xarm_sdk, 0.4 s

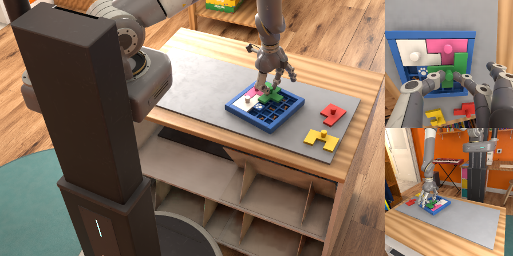R 597 -245 81, 6 -3 -100, 94 -33 7, 13, tips 0 -19 175, 30 94 176, 0 17 177, -30 94 177. Camera -698 -673 1170, 63 37 -69, 46 -89 -6
arm.set_servo_cartesian([597.1, -245.0, 81.4, 176.1, 0.6, 70.7])
arm.set_gripper_position(74)
arm.move_thumb(0.0, -19.1, 175.2)
arm.move_index(30.3, 94.1, 175.9)
arm.move_middle(0.0, 17.4, 177.3)
arm.move_ring(-30.3, 94.4, 176.7)

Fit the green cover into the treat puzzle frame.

arm.set_servo_cartesian([598.1, -246.6, 80.8, 176.0, 0.6, 70.7])
arm.set_gripper_position(0)
arm.move_thumb(0.0, -1.7, 168.3)
arm.move_index(30.3, 94.2, 175.9)
arm.move_middle(0.0, -9.7, 164.9)
arm.move_ring(-30.3, 94.3, 176.7)
